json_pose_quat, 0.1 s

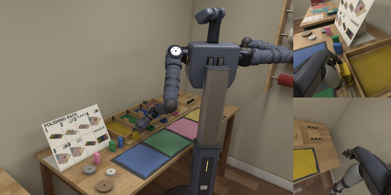R 420 -321 497, 0 0 -100, 100 0 0, 96, tips 15 -12 123, 21 106 124, 4 106 125, -13 107 122, -28 104 102. L 120 452 78, 31 34 -89, 73 -68 0, 22, tips 16 -21 124, 16 -70 125, 6 -45 63, -10 -42 56, -22 -42 51. Base. Camera -1539 505 1009, 92 -7 -38, -6 -100 4
{"right": {"position": [0.420, -0.321, 0.497], "rotation": [0.000, -0.707, -0.707, 0.000], "gripper": 0.096, "thumb": [0.015, -0.012, 0.123], "index": [0.021, 0.106, 0.124], "middle": [0.004, 0.106, 0.125], "ring": [-0.013, 0.107, 0.122], "little": [-0.028, 0.104, 0.102]}, "left": {"position": [0.120, 0.452, 0.078], "rotation": [0.097, -0.891, -0.386, -0.218], "gripper": 0.022, "thumb": [0.016, -0.021, 0.124], "index": [0.016, -0.070, 0.125], "middle": [0.006, -0.045, 0.063], "ring": [-0.010, -0.042, 0.056], "little": [-0.022, -0.042, 0.051]}, "base": [0.000, 0.000, 0.000]}

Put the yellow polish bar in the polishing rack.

{"right": {"position": [0.420, -0.320, 0.498]}, "left": {"position": [0.120, 0.453, 0.073], "gripper": 0.006, "thumb": [0.017, -0.035, 0.121], "index": [0.017, -0.056, 0.122], "middle": [0.006, -0.044, 0.063], "ring": [-0.010, -0.043, 0.056], "little": [-0.021, -0.041, 0.052]}}
